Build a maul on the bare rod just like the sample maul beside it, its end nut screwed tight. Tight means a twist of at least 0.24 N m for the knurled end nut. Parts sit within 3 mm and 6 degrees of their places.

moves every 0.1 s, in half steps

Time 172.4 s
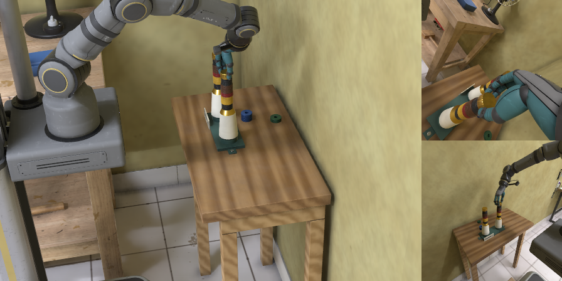C533 R502720676500600499472501596025t513520605i520558605m505559605e449642622

R500498496502626500500t502513497i499494499m500494498
R500498498500626500500t502512497
R500498498500626500500
R500500498498622500500
R500500496500602498500t502511497
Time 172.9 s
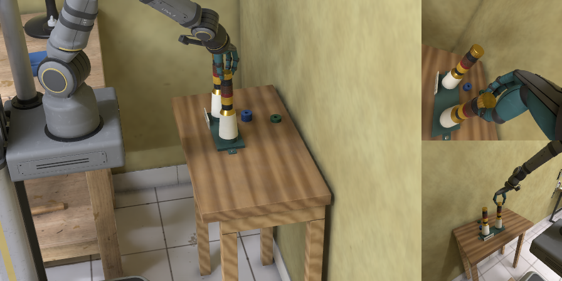C533 R502720675499600499558501582026t513520604i521558605m506559605e430629626

R500498498500578498500
R500500498500560498500t502513497
R500500500498554500500t502515497i498492498m500493498
R500500500500552500500t502517496m499492498
R500498500500554500500i498491498
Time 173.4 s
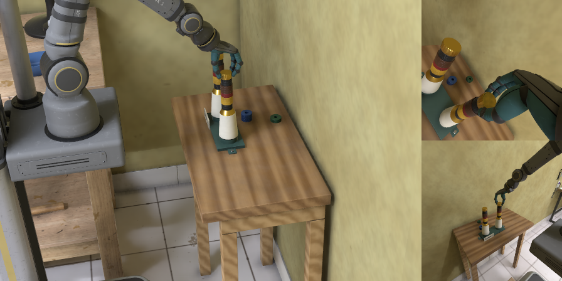C533 R502720674499600500591501542025t513520604i521558605m505559605e421626636

R500500498500554500500t503515496i498492498
R502500498500554500500t502514497m500493498
R502500498498556500500t502512497i499493498
R504500498498572500500m501494498e491510550
R504498498498596500500t502511497
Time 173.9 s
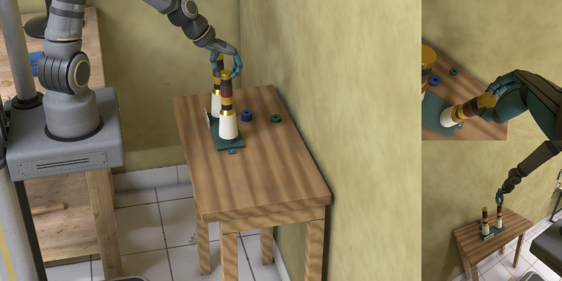C533 R502720674499600500600501498025t513520605i520558605m505558605e417627646

R504498498498616500500
R502498500498626498500t502512497i498494499
R498500500498628500500t502515497i498493499
R498500500500628500500t502516496i498492498m500493498
R498500498500628502500
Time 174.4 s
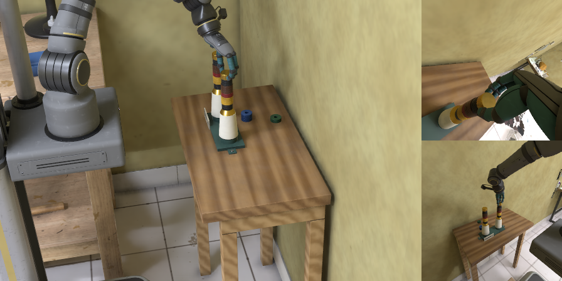C533 R501720674500600501547500412026t513520605i520558606m505558605e422636665

R498500498500628502500t502514497i499492498
R498500498500628502500t502512497i499493498m500494498
R498500500500628502500i499494498m500495498
R498500498502626502500t501511497
R500498498502626502500t501510498i499495499
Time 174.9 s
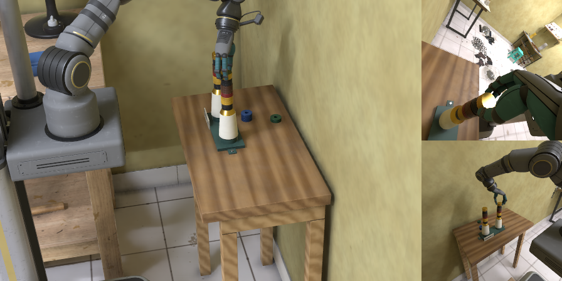C533 R500720674502600500451500413026t513520605i520558605m505558605e438653673

R500498498502598504500t502511497e561554483
R500498498502556504500t502515496i498493498m500493497
Ri498492498
hold
Rt503516496
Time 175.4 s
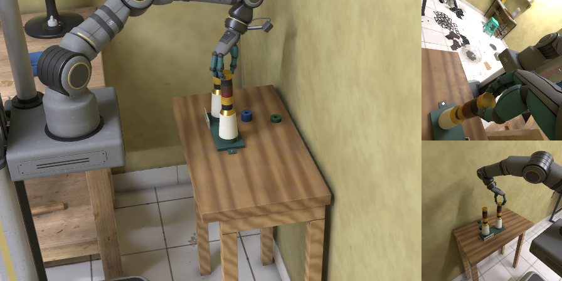C533 R500720675500600499424500435025t513520604i520558605m505558605e446660671

Rt503517496i499491498m500492498
hold
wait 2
R498498496t502514496i498493498m500493497
Rt501512497m500494498
Rt501511497i498494498m500495498
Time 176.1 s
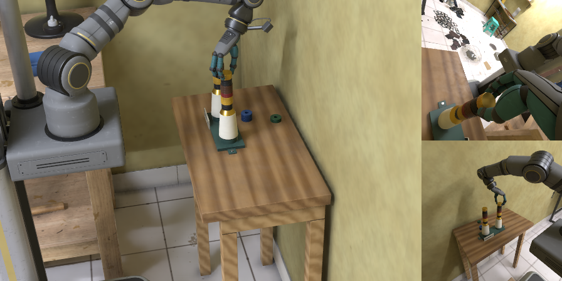C533 R500720675500600500424500435026t513520605i520558605m505558605e446660671

Rt501510498i499495499
Rt502511497i499494499
Rt501509498i499495499m500496499
R500498498500496500500t500503500i500499500m500499500
R500498498500490500500t500499500i500501500m500501500
R500498498500478500500t500499500i500502500m500501500
R500498498500460500500t500498500i500502500m500502500
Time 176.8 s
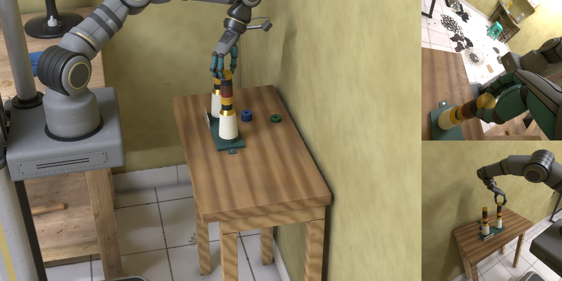C533 R500720674500600500430500428029t513518605i520559605m505560606e445659671

R500498500502426500500t500498500i500503500m500503500
R500498500502398500500t500494500i500506500m500506500
R500498500500380500500m500506500
R500498500500374500500t500496500
R500500498500372500500i500502500
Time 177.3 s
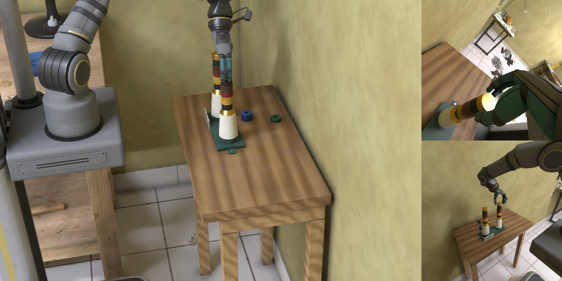C533 R501720674499600501507501400041t513512605i520566606m505566606e431648673

R498500498500372498500
R498500498500372498500
R500498498500372498500t500501500
R500498498500372500500
R498500500500374500500
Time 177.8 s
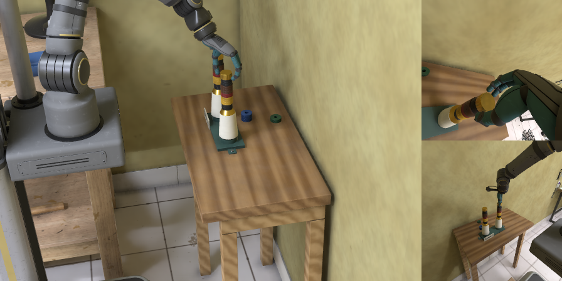C533 R502720673499600500588501453041t513512605i520566606m505567606e417632659

R498500498502386500500
R498502500502396500500
R500500498502412500500
R502498498502428500500
R504496496502444498500
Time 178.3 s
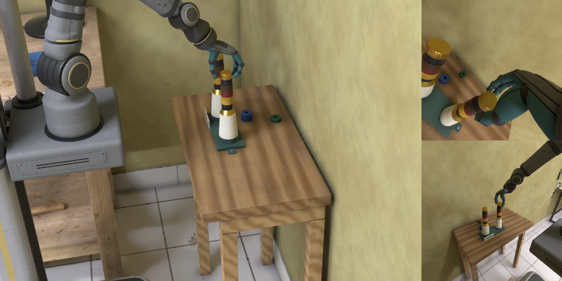C533 R501721674499600499598502520041t513513605i520566606m505567606e419626642

R504496496502450498500
R502498498500452500500
R502498498500448500500
R502498500500436502500
R502498500502424500500
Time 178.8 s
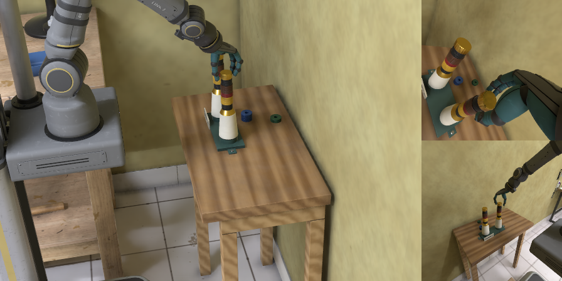C533 R502720674499600498578502563041t513513605i520566606m505567606e424626632

R504496502504412500500e549520455
R504496502504396500500
R502498502502382500500
R502500498502374502500
R500502496502372502500
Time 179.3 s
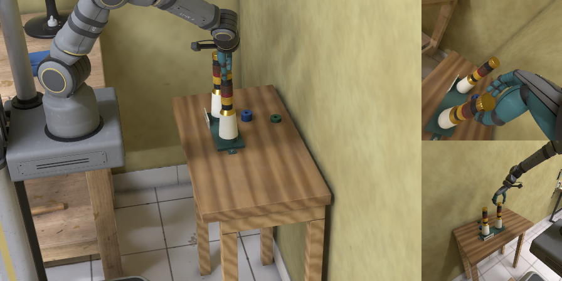C533 R502720676500600500502500600041t513513605i520566606m505567606e438633622

R500502496500372502500
R500502496500374500500
R500502496498374500500
R500502496498374500500
R500504498498372500500
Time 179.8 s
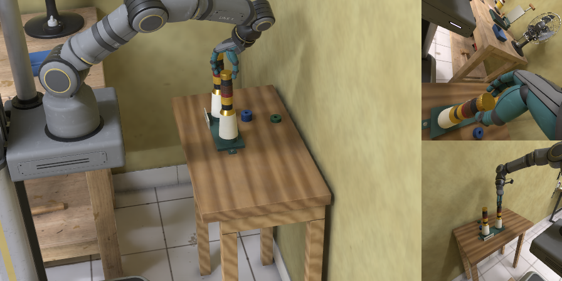C533 R501720675501600501416500555041t513513605i520566606m505567606e457650626

R500504498498372500500
R500502498496372500500
R500500498496386500500
R498500500496428500500
R498500500496468500500
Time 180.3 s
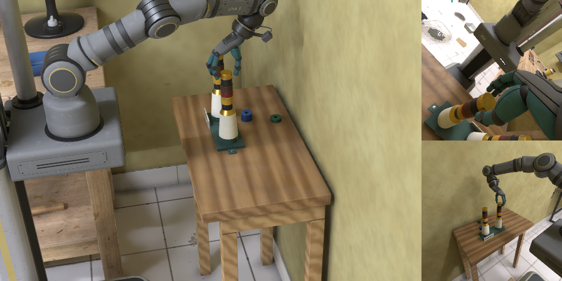C533 R500720675500600501403500477041t513513605i520566606m505567606e462661640

hold
hold
hold
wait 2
R500502498
hold
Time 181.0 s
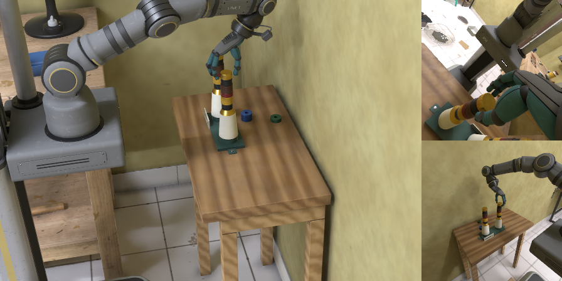C533 R500720675500600500403500475041t513513605i520566606m505567606e462661641

hold
hold
R502498500500502500500t500501500i500499500m500498500
R502498500500504500500t500505500i500495500m500494500
R502498500500506500500
R502498500500510500500t499505500i500494500m500494500
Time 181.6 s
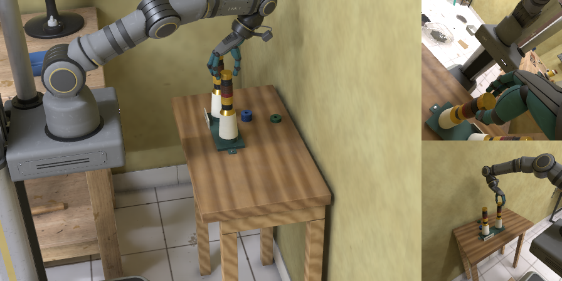C533 R501720675500600500403500477034t513516605i520563606m505562606e462662641

R500498500500522500500t499505500i500494500m501494500
R500500500500538500500t500505500
R500500498500570500500t500505499i499498499m500497499
R500500498500598500500t502514496i499495498m499494497
R500500498502618500500t503520494i499492498m499491496
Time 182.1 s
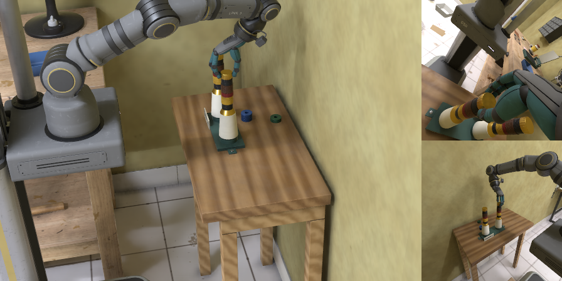C533 R501720676500600499402500517027t512519605i520558605m505559606e462659635

R500498498502624500500t503518495i499492498
R500498498502626500500t503520494i499490498m500489496
R500498498500624500500i498490497
R500498498500624500500t502521493i498488497m500488496
R500498498500624500500t502521494i498489497
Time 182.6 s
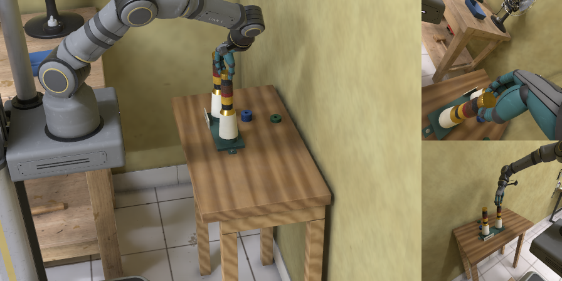C533 R502720676500600499459501591025t513521604i520558605m505558605e450643622

R500498498502626500500t502520494m500489496
R500498498500626500500t502519495i498491498m500490497
R500498496500626500500t503517495i498492498m500491497
R500498496500620500500t503515496i499493498m500492497
R500500496500600498500t503513497i499494499m500493498
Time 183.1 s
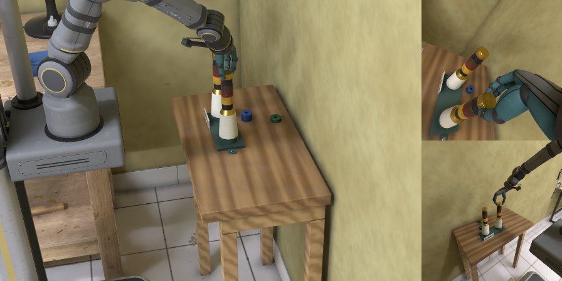C533 R502721675499600499546501589025t512520604i520558605m505558605e431629625

R500500498500578498500t502512497
R500500498498564500500
R500500500498558500500t501511497m500494498
R500500500500556500500t501512497m500493498
R500500500500554500500t501513497
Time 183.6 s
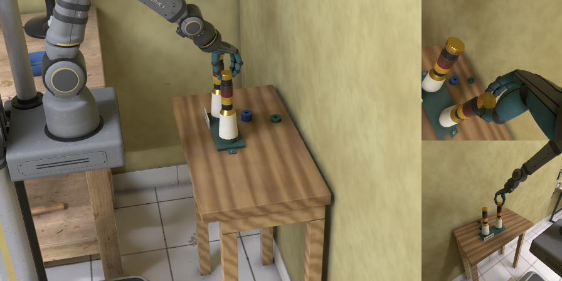C533 R502721674499600499590501544026t513520604i521558605m505558605e422626636

R502500500500554500500t502515496i498493498m500492497
R502500500500556500500i498492498e482502543
R502500498500562500500
R502500496498582500500t503516496
R504500498498604500500t503517496
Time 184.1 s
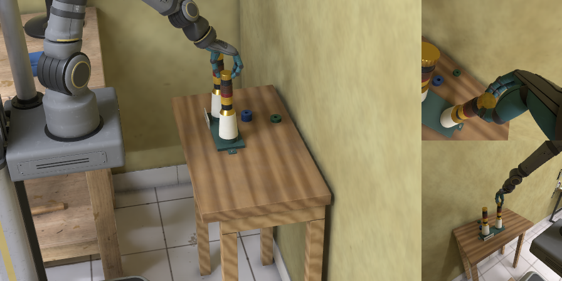C533 R502721674498600501600502497025t512520604i520558605m505558605e418627646

R502498498496620498500i499492498m500491498
R500498498496616498500
R498500500498578500500
Rt504516496i498493498m499492497
Rt505513497i498494498m499493497
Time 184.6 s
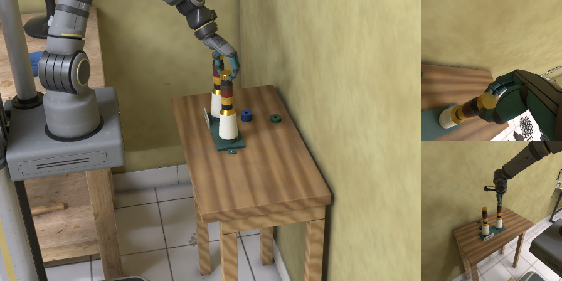C533 R501720674500600500574500433025t511520604i521557605m505558606e420633660

Rt505511498i498495499m500494498
R500500498500502500500m500494498
Rt505512497i499494499
Rt505513497m500493498
Rt505517496i499492498m500491497
Rt506527491i498486496m500486495
R502498498500502500500t507532487i497484495m499483493
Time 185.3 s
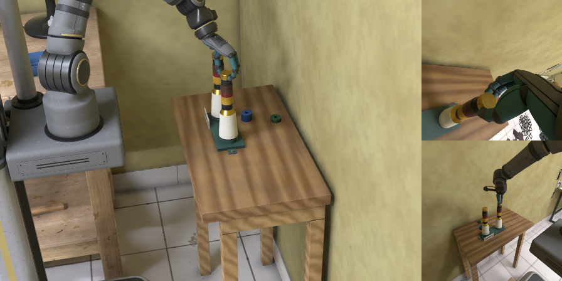C533 R501721674500600500574500433025t512521604i521558605m505558605e420633660

R502498498500504500500t507533486i497482494m499482492
hold
R502498498500506500500
R502498498500512500500
R500498498500524500500
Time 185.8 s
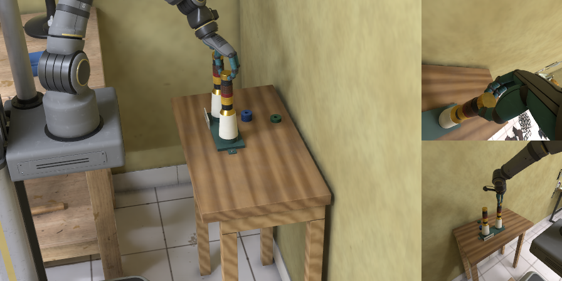C533 R501720674500600500571500430024t512521604i522557605m505558605e420634661

R500498498500536500500
R500498498500542500500
R500498498500544500500
R500500498500544502500
R500500498500546500500
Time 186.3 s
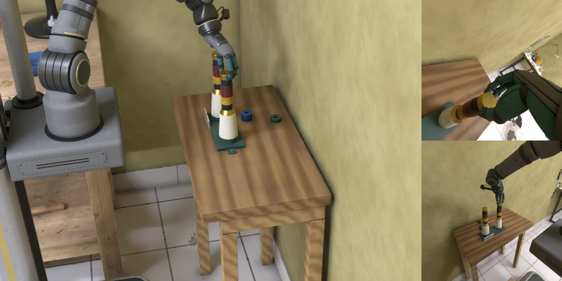C533 R501720674500600500546500411023t511521604i522557605m505558605e423638666

R502500498500546500500t509533486
R502500498500544500500
R502500498500544500500
R500500498500544500500t511533485i495483494
R500500498500544500500
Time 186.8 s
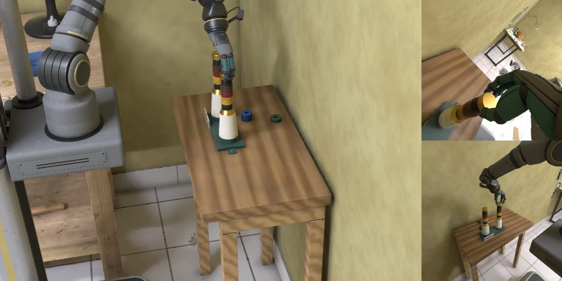C533 R501721674500600500513500401023t509521604i522556605m505558605e429644671

R500500498502544500500
R500500498502546500500
R500498498500542500500t514533485
R500498498500528502500
hold
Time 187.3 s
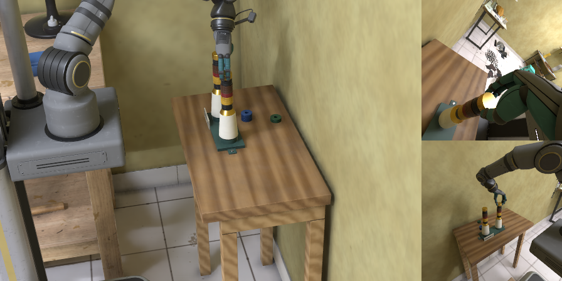C533 R501721674500600500482500402023t508521604i520557605m505558605e434650672

hold
Rt516534485
hold
Rt512525491i498487496m499487495
Rt504508499i499496499m500496499
Rt500499500i500501500m500501500
Rt500499500i500501500m500501500
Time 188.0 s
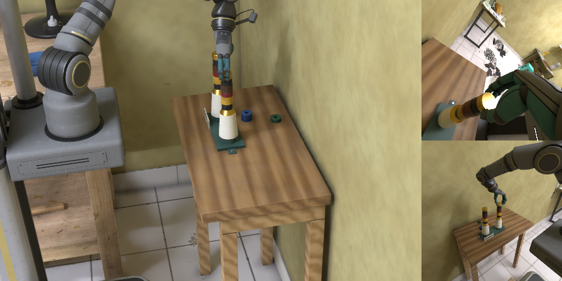C533 R500720674499600500481500402026t507520604i520558605m505559606e435650672

Rt501499500i500502500m500502500
Rt501498500i500502500m500502500
Rt502493500i500506500m500506500
Rt504491500i500509500m500508500
Rt504494500i500506500m500506500
Rt503498500i500502500m500502500
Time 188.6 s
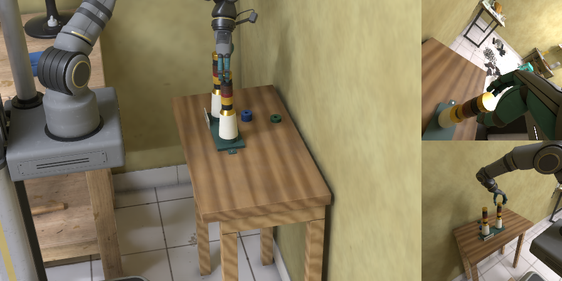C533 R501720674499600500480500402043t511512604i520567606m505567606e435650672

hold
hold
Rt501505500i500497500m500496500
Rt501510500i500491500m500491500
Rt501512500i500487500m500487500
Rt500511500i500487500m500488500
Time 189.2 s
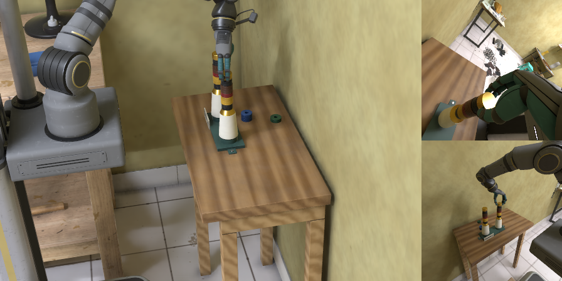C533 R501720674499600500480500402028t513519605i520559606m505560606e435650672

Rt500502499i500499499m500499499
Rt501516495i499495497m500495496
Rt503528489i498490495m499489493
Rt503532487i498486495m499485493
Ri497483495m499483493
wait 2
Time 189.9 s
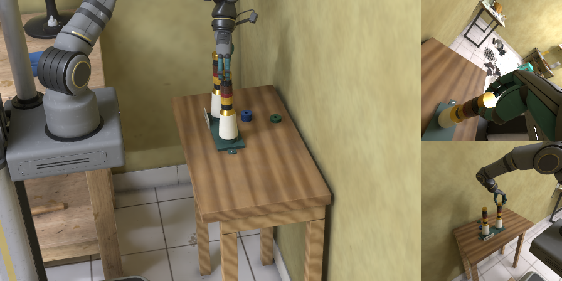C533 R501721674499600500480500402024t513522604i520558605m504559605e435650672

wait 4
R500498496
hold
hold
hold
R502496498500516500500
R502496498500532500500
R502496498500540500500
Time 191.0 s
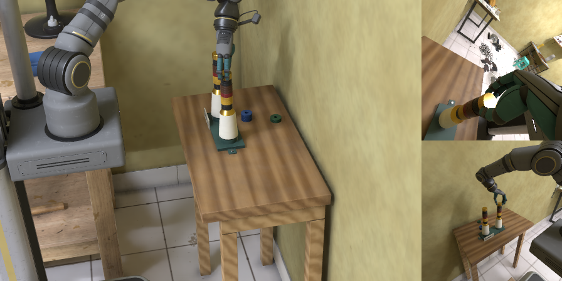C533 R501721674499600500469500405024t510521604i519557605m504559605e437652672

R500496498500542500500
R498496498500542500500
R498498498500544500500
R498498498500544500500t511531488i498487496
R498496498500542500500
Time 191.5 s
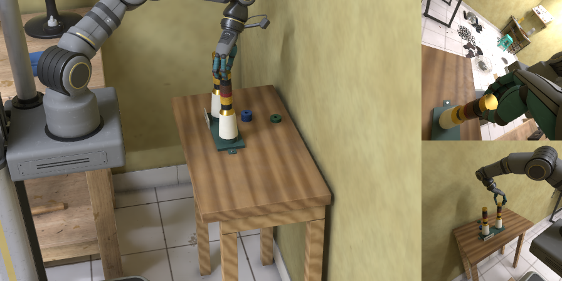C533 R501721674500600500440500420023t504522603i520555605m504559605e443657671

R500496498500528500500t514531488i498488496m500482493
hold
Rt516530487m500481492
hold
R498496500502502500500t518531487
hold
Rt514524493i498490497m499485495
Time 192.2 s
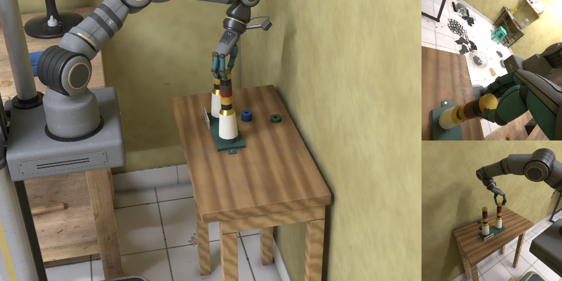C533 R501720675500600500433500425023t505522603i521555605m505560605e445658670

Rt504509498i499497499m500495498
Rt498500500i500501500m500501500
R500498498t499499500
Rt500498500i499502500m500501500
Ri499502500m500502500
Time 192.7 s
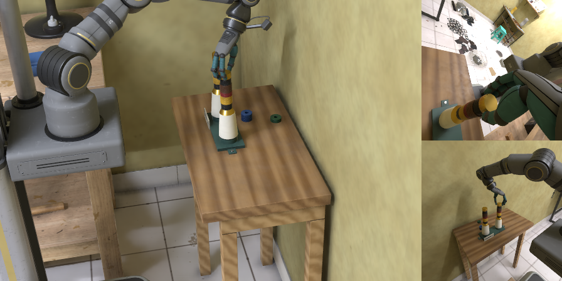C533 R501720675500600500433500426028t504519603i521557605m505562606e445658670

Rt502494500i499506500m500505500
Rt506491500i499510500m500507499
Rt507493501i499509500m500504500
Rt506497501i499505500m500501500
Ri500501500m500499500
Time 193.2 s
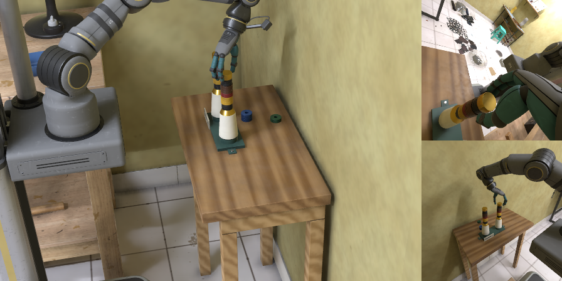C533 R501720675500600500433500426043t511512604i520567605m505567606e445658670

Rt502501500
hold
Rt501500500m500499500
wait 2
R500488498t501494500i500505500m500506500
R500472498t500492500i500508500m500508500
R498450496t500493500i500507500
R494434494t500496500
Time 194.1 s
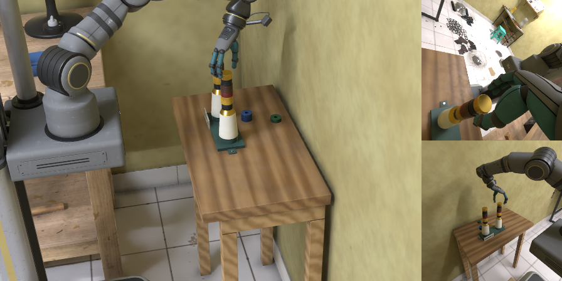C533 R501716675500600500433500426055t512506604i520573605m505573605e445657670

R471420484
R445416473
R424426464
R418444459
R434468466
